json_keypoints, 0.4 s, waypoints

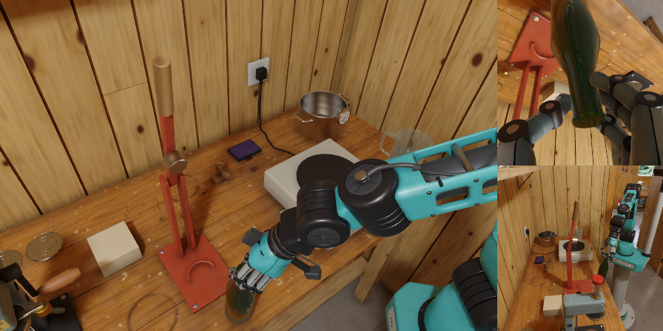R 489 48 228, 49 -2 -87, 6 100 2, 21, tips 0 -14 119, 19 16 123, 0 22 124, -19 8 120. Camera 436 374 818, 11 -71 -69, -99 -16 2
{"arm": {"points": [429.7, 49.8, 332.9, 487.3, 27.3, 228.0, 489.8, 68.2, 228.6], "thumb": [0.0, -13.8, 119.4], "index": [19.3, 15.9, 122.6], "middle": [0.0, 22.1, 123.7], "ring": [-19.3, 7.6, 119.7]}}

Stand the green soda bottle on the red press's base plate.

{"arm": {"points": [476.2, 25.0, 362.7, 532.0, 1.7, 258.2, 537.0, 27.9, 258.4], "thumb": [0.0, 3.2, 111.4], "index": [19.3, 2.4, 117.1], "middle": [0.0, 0.0, 115.7], "ring": [-19.3, 7.1, 120.2]}}
